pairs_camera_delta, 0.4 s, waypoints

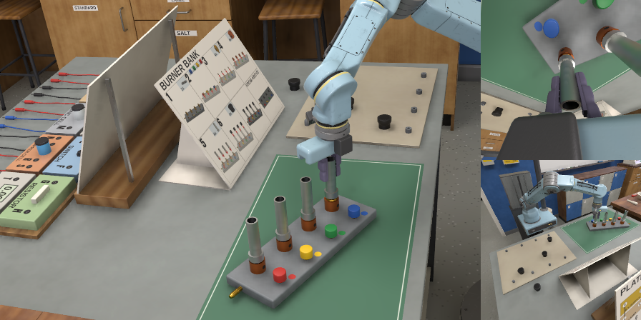R 194 22 1365, 11 85 52, -83 36 -42, 21. Base. Camera 860, -11 -85 -52

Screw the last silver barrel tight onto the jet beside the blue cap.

position x=+2 y=+2 z=-1 rotation rx=+2.0 ry=+15.5 rz=+9.4 grip=-9 | base forward=+0 left=+0 turn_left=+0.0
